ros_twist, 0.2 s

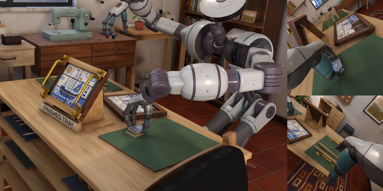R 560 -430 294, 0 0 -100, 98 21 0, 119, tips 21 -14 152, 30 130 154, 6 130 155. L 830 309 40, 1 0 -100, -18 98 -1, 54, tips 21 -21 153, 30 -95 154, 6 -95 155. Base. Camera 1640 1587 693, -51 -79 -32, -85 52 8

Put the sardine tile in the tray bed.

right_twist: {linear: {x: 0.000, y: 0.000, z: 0.000}, angular: {x: 0.00, y: 0.00, z: 0.00}}
right_gripper: {position: 0.119}
right_thumb: {thumb_x: 0.000, thumb_y: 0.000, thumb_z: 0.000}
right_index: {index_x: 0.000, index_y: 0.000, index_z: 0.000}
right_middle: {middle_x: 0.000, middle_y: 0.000, middle_z: 0.000}
left_twist: {linear: {x: -0.003, y: -0.006, z: 0.047}, angular: {x: 0.00, y: 0.00, z: 0.00}}
left_gripper: {position: 0.039}
left_thumb: {thumb_x: 0.000, thumb_y: 0.000, thumb_z: 0.000}
left_index: {index_x: 0.000, index_y: 0.000, index_z: 0.000}
left_middle: {middle_x: 0.000, middle_y: 0.000, middle_z: 0.000}
cmd_vel: {linear: {x: 0.000, y: 0.000}, angular: {z: 0.00}}
